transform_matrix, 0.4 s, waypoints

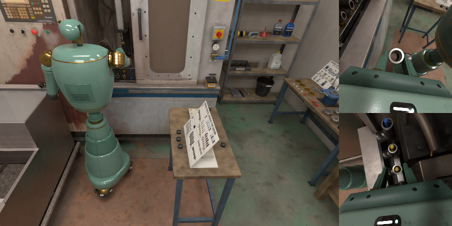R 584 -39 1044, 0 55 -84, 100 1 0, 42. L 298 136 1054, 1 -78 -62, -100 -2 1, 37. Base. Camera -1397 -564 1991, 79 -4 -61, -2 -100 3
right matrix: -0.004 1.000 -0.003 0.584 0.835 0.005 0.550 -0.039 0.550 0.000 -0.835 1.044; gripper: 0.042
left matrix: 0.017 -1.000 0.007 0.298 -0.624 -0.016 -0.781 0.136 0.781 0.009 -0.624 1.054; gripper: 0.037
base: 0.000 0.000 0.000

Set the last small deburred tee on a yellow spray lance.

right matrix: 0.191 0.978 0.087 0.535 0.833 -0.208 0.512 -0.046 0.519 -0.025 -0.854 1.083
left matrix: 0.019 -1.000 0.006 0.297 -0.621 -0.016 -0.784 0.136 0.784 0.011 -0.621 1.055; gripper: 0.000
